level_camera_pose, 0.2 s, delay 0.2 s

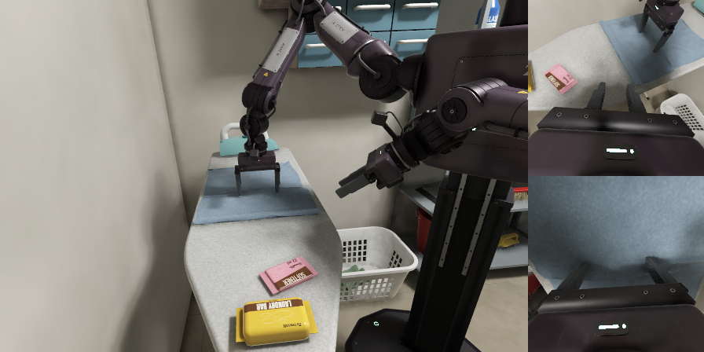R -33 368 760, 1 100 0, -100 1 -7, 106. L 168 264 539, -70 65 30, 39 0 92, 38. Camera 1269, -2 39 92, 100 4 0
R492592440501600500400501493106 L542566385430565530539500592038

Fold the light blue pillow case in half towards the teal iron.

R490594440501600500400501492106
